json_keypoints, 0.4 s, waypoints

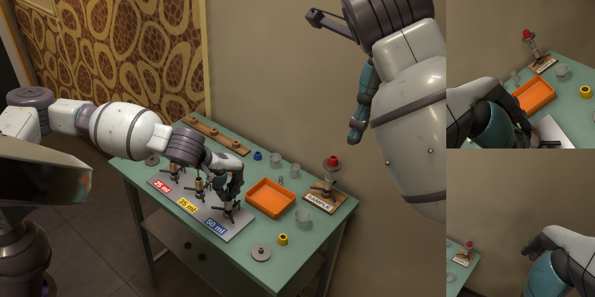R 678 -143 544, 0 0 -100, 100 0 0, 119, tips 21 -13 152, 30 130 154, 6 130 155. L 640 217 111, -1 -1 -100, -100 0 1, 6, tips 22 -43 153, 34 -68 154, 10 -70 155. Base. Camera 120 -386 934, 50 59 -63, 75 -66 -2
{"right": {"points": [678.5, -143.0, 664.5, 608.8, -142.9, 544.6, 747.8, -143.0, 544.4], "thumb": [21.3, -13.5, 151.9], "index": [30.0, 129.6, 153.6], "middle": [5.7, 130.3, 154.5]}, "left": {"points": [641.2, 218.1, 231.0, 627.4, 217.2, 111.0, 653.5, 217.3, 110.9], "thumb": [21.8, -42.6, 153.4], "index": [34.1, -68.3, 154.1], "middle": [9.6, -69.9, 155.1]}, "base": [0.0, 0.0, 0.000]}

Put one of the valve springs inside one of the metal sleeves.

{"right": {"thumb": [21.3, -13.4, 152.0]}, "left": {"points": [641.2, 218.1, 233.7, 619.7, 217.2, 113.9, 661.1, 217.3, 113.6], "thumb": [21.8, -34.1, 152.4], "index": [34.1, -78.4, 154.1], "middle": [9.6, -80.5, 154.1]}}
